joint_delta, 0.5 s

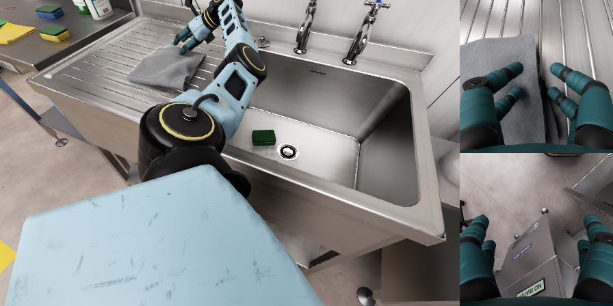R joints 145 54 -126 110 -59 91 136, 418 -242 1033, 0 0 -100, 0 100 0, 112, tips 19 -66 131, 19 66 131, -19 66 131, -19 -66 131. L joints 69 45 70 42 82 78 -38, 177 838 938, -63 44 -65, 68 71 -18, 32, tips 18 24 131, 19 -24 131, -19 -25 131, -19 24 131. Torso joints 610. Camera 78 71 1301, 20 56 -80, 94 -34 0

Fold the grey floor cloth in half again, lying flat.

Rt500500500i500500500m500500500r500500500 L523467477570502488465512t500507500i500493500m500495500r500507500
